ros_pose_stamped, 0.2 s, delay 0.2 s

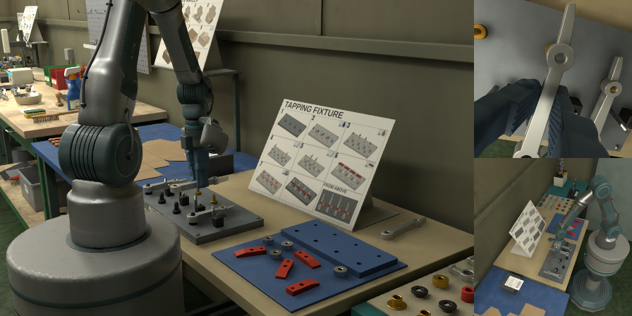R 386 172 88, -1 -7 -100, -15 -99 7, 14. Base. Camera -405 -975 560, 60 75 -28, 78 -63 -3
pose: {position: {x: 0.3857, y: 0.1717, z: 0.0878}, orientation: {x: 0.997, y: -0.073, z: -0.004, w: 0.035}}
gripper: {position: 0.0144}
base: {forward: 0.0000, left: 0.0000, turn_left: 0.000}

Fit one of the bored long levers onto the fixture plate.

pose: {position: {x: 0.3840, y: 0.1756, z: 0.0816}, orientation: {x: 0.998, y: -0.052, z: -0.002, w: 0.030}}
gripper: {position: 0.0001}
base: {forward: 0.0003, left: 0.0002, turn_left: 0.000}
